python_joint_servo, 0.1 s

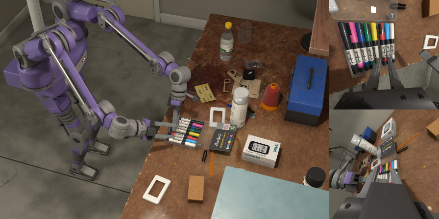R joints 26 51 137 64 64 -21, 676 -302 112, 72 53 -45, 0 -64 -77, 37. L joints -24 72 102 21 75 21, 663 -222 43, 3 -42 -91, 0 -91 42, 19. Torso joints 332. Camera 1043 -1345 1456, -24 63 -74, 95 32 -3
right.servo_j([0.447, 0.884, 2.384, 1.110, 1.111, -0.369])
right.gripper.move(0.037)
left.servo_j([-0.419, 1.259, 1.786, 0.362, 1.311, 0.360])
left.gripper.move(0.019)
torso.move(0.332)

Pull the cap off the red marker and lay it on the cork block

right.servo_j([0.441, 0.885, 2.386, 1.109, 1.107, -0.366])
left.servo_j([-0.402, 1.280, 1.776, 0.430, 1.327, 0.333])
